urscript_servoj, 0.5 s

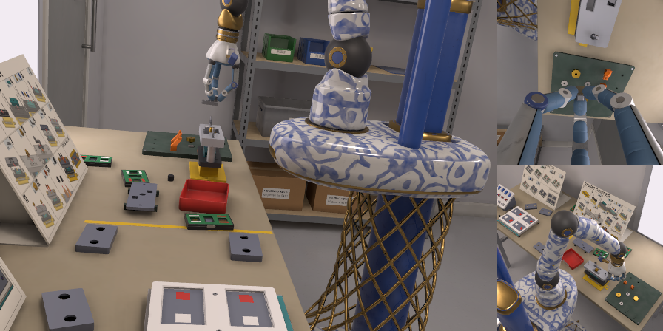R joints 49 11 10 131 1 34 -16, 335 -214 169, 8 -2 -100, 91 -40 8, 6, tips 0 -12 147, 10 6 147, -8 5 146. Torso joints 576. Base. Camera 570 1261 426, -22 -93 -29, -97 20 12
servoj([0.8585, 0.1875, 0.1819, 2.2801, 0.0104, 0.6005, -0.2811])
rq_move(244)
set_thumb([0.000, -0.012, 0.147])
set_index([0.010, 0.006, 0.147])
set_middle([-0.008, 0.005, 0.146])
set_torso([0.576])
set_base([0.000, 0.000, 0.0000])

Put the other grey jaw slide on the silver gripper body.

servoj([0.8573, 0.0668, 0.3631, 2.4497, 0.0584, 0.5021, -1.0547])
rq_move(255)
set_thumb([0.000, -0.003, 0.143])
set_index([0.000, -0.004, 0.140])
set_middle([0.000, 0.000, 0.141])
